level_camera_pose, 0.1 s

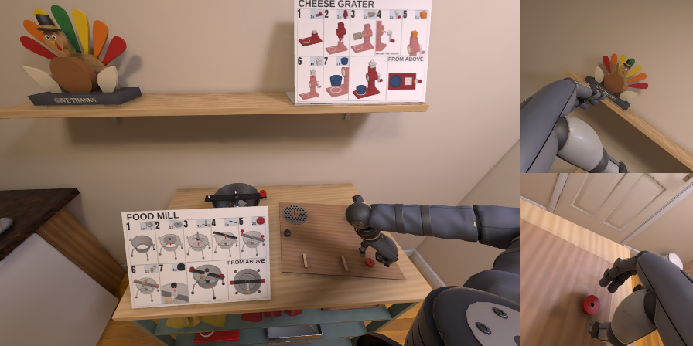R 390 582 319, 0 100 1, 96 0 -27, 46, tips 14 17 125, 23 77 125, 7 77 126, -10 40 66, -22 39 59. L -428 94 83, 51 10 85, 79 34 -51, 96, tips 15 12 123, 21 -106 124, 4 -106 125, -13 -107 122, -28 -104 102. Base. Camera 644, 0 58 81, 100 0 0
R597646330500600501596500473046t500500500i500500500m500500500r500500500l500500500 L393523271551510585579534449096t500500500i500500500m500500500r500500500l500500500 B500500500

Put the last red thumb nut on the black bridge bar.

R598650329500600500596500473046 L393524271
